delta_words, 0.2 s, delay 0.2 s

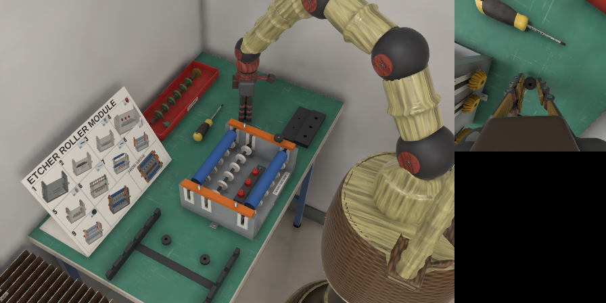R 68 1196 1192, 0 100 0, 2 0 100, 27. Base. Camera 1232, 0 76 65, 100 0 0

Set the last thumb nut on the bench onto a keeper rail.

R up 32 near 5 ccw 15 close 9 B500500500
